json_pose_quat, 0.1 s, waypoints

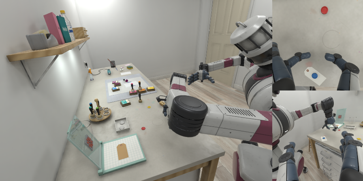R 531 -214 161, -1 100 -7, 100 1 -7, 126, tips 0 -75 145, 23 74 147, 0 74 147, -23 74 147. L 657 135 53, 19 24 -95, 63 -78 -7, 35, tips 0 28 129, 23 -103 129, 0 -25 131, -23 -102 130. Camera 461 718 541, 50 -75 -43, -86 -50 -11
{"right": {"position": [0.531, -0.214, 0.161], "rotation": [0.502, -0.530, -0.502, -0.463], "gripper": 0.126, "thumb": [0.000, -0.075, 0.145], "index": [0.023, 0.074, 0.147], "middle": [0.000, 0.074, 0.147], "ring": [-0.023, 0.074, 0.147]}, "left": {"position": [0.657, 0.135, 0.053], "rotation": [0.084, -0.933, -0.324, -0.129], "gripper": 0.035, "thumb": [0.000, 0.028, 0.129], "index": [0.023, -0.103, 0.129], "middle": [0.000, -0.025, 0.131], "ring": [-0.023, -0.102, 0.130]}}

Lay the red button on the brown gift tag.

{"right": {"rotation": [0.500, -0.531, -0.503, -0.463]}, "left": {"position": [0.705, 0.166, 0.052], "rotation": [0.086, -0.918, -0.365, -0.130], "gripper": 0.036, "thumb": [0.000, 0.027, 0.129], "index": [0.023, -0.103, 0.128], "middle": [0.000, -0.026, 0.131], "ring": [-0.023, -0.103, 0.129]}}
